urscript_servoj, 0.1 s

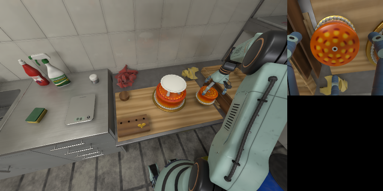R joints 41 34 84 5 57 -94, 419 -368 145, -1 0 -100, 64 77 -1, 141, tips 0 -79 146, 68 39 147, -68 39 147. Torso joints 282. Base. Camera 46 194 686, 60 -13 -79, -21 -98 0
servoj([0.7114, 0.5878, 1.4625, 0.0949, 0.9984, -1.6395])
rq_move(2)
set_thumb([0.000, -0.079, 0.146])
set_index([0.068, 0.039, 0.147])
set_middle([-0.068, 0.039, 0.147])
set_torso([0.282])
set_base([0.000, 0.000, 0.0000])

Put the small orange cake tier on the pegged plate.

servoj([0.7113, 0.5936, 1.4715, 0.0955, 0.9836, -1.6413])
rq_move(1)
set_middle([-0.068, 0.040, 0.146])
